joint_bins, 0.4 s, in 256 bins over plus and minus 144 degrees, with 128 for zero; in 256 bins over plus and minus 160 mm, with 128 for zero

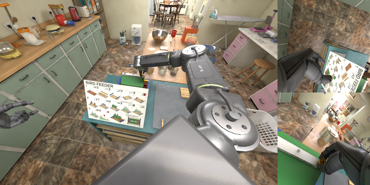R joints 86 54 -109 84 50 -71 102, 587 -406 171, 1 0 -100, 54 -84 1, 16, tips 13 23 104, 20 49 105, 5 54 106, -9 35 47, -18 35 43. L joints 118 66 -118 108 117 -59 135, 504 202 355, 22 -89 -40, 2 -41 91, 25, tips 13 -13 105, 13 -66 106, 6 -37 62, -8 -34 56, -18 -33 50. Torso joints 880. Base. Head -35 52. Camera 116 -43 683, 50 -35 -79, -57 -82 0

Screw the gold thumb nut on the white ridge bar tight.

128 128 128 128 128 128 128 64 126 113 131 129 135 130 128 137 131 128 127 128 128 128 128 128 128 128 128 128 128 128 80 128 128 128 128 128 128 128 128 128 128 128 128 128 128 128 128 128 128 128 128 128
